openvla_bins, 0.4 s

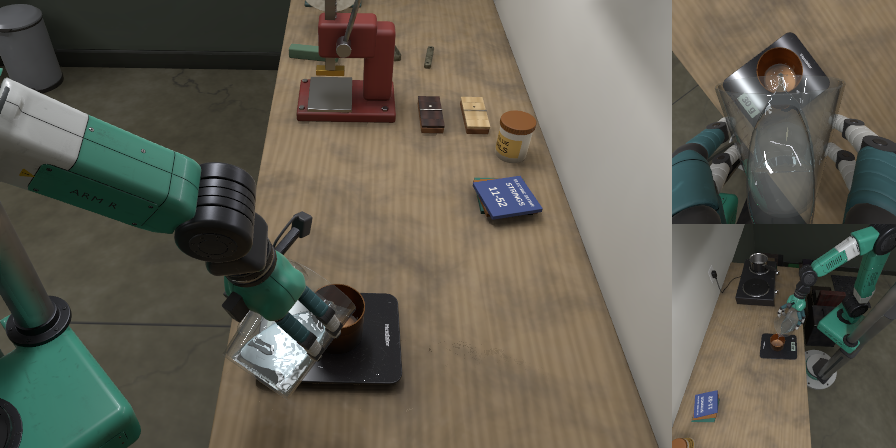R -61 123 785, 21 53 82, 79 40 -46, 104, tips 18 -62 148, 18 58 147, -18 56 147, -18 -59 147. Camera 799, 0 -72 -69

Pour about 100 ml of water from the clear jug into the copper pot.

128 128 128 128 128 128 182 128 128 128 128 128 128 128 128 128 128 128 128
